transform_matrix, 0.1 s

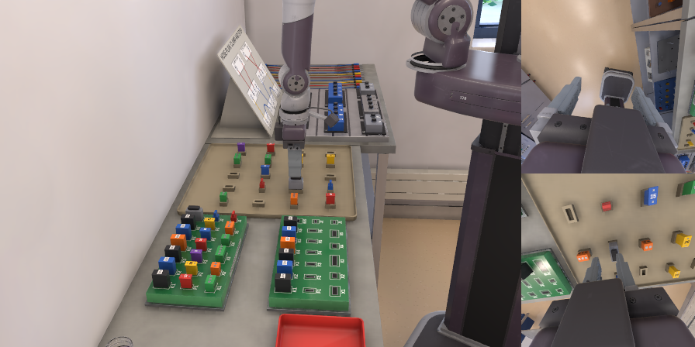R 277 -429 77, 0 0 -100, -87 -49 0, 30. L 523 195 194, 0 0 -100, 0 -100 0, 94. Base. Camera 1205 176 644, -70 -54 -46, -59 81 -4
right matrix: 0.488 -0.873 0.001 0.277 -0.873 -0.488 0.002 -0.429 -0.002 -0.002 -1.000 0.077; gripper: 0.030
left matrix: 1.000 0.000 -0.002 0.523 0.000 -1.000 0.001 0.195 -0.002 -0.001 -1.000 0.194; gripper: 0.094
base: 0.000 0.000 0.000

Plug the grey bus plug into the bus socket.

right matrix: 0.488 -0.873 -0.003 0.266 -0.873 -0.488 0.000 -0.435 -0.001 0.002 -1.000 0.066
left matrix: 1.000 0.000 -0.002 0.523 0.000 -1.000 0.002 0.194 -0.002 -0.002 -1.000 0.194
